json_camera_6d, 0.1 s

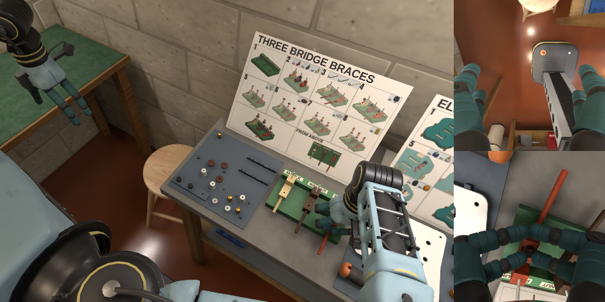R 266 186 694, -2 59 81, -98 -16 9, 0, tips 19 -7 108, 19 6 108, -19 10 109, -19 -10 109. L -404 -112 695, -3 59 81, 86 43 -29, 112, tips 19 66 131, 19 -66 131, -19 -66 131, -19 66 131. Base. Camera 1553, 2 -59 -81
{"right": {"position": [0.266, 0.186, 0.694], "rotation": [-0.179, 0.793, -0.582, -0.983, -0.159, 0.086], "gripper": 0.000, "thumb": [0.019, -0.007, 0.108], "index": [0.019, 0.006, 0.108], "middle": [-0.019, 0.010, 0.109], "ring": [-0.019, -0.010, 0.109]}, "left": {"position": [-0.404, -0.112, 0.695], "rotation": [0.517, -0.684, 0.515, 0.855, 0.431, -0.288], "gripper": 0.112, "thumb": [0.019, 0.066, 0.131], "index": [0.019, -0.066, 0.131], "middle": [-0.019, -0.066, 0.131], "ring": [-0.019, 0.066, 0.131]}, "base": [0.000, 0.000, 0.000]}

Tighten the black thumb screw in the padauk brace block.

{"right": {"position": [0.255, 0.181, 0.698], "rotation": [-0.752, 0.522, -0.403, -0.659, -0.618, 0.429], "gripper": 0.000, "thumb": [0.019, -0.005, 0.107], "index": [0.019, 0.004, 0.106], "middle": [-0.019, 0.005, 0.106], "ring": [-0.019, -0.005, 0.106]}, "left": {"position": [-0.404, -0.112, 0.695], "rotation": [0.517, -0.684, 0.514, 0.855, 0.430, -0.288], "gripper": 0.112, "thumb": [0.019, 0.066, 0.131], "index": [0.019, -0.066, 0.131], "middle": [-0.019, -0.066, 0.131], "ring": [-0.019, 0.066, 0.131]}, "base": [0.000, 0.000, 0.000]}
